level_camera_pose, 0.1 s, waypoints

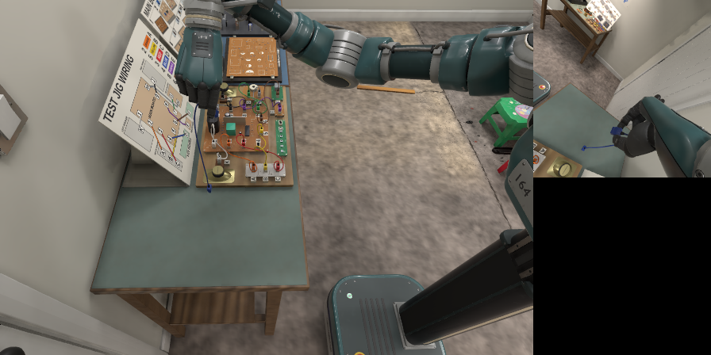R -99 422 456, -11 99 0, 2 0 -100, 3, tips 16 34 124, 16 60 126, 7 45 63, -11 43 56, -22 42 51. Base. Camera 1550, 1 82 57, 100 -1 0
R475606364489599500502500400003t500500500i500500500m500500500r500500500l500500500 B500500500

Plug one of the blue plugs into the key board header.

R477606364490600500502500400000t502514496i502486495l501499501 B500499500
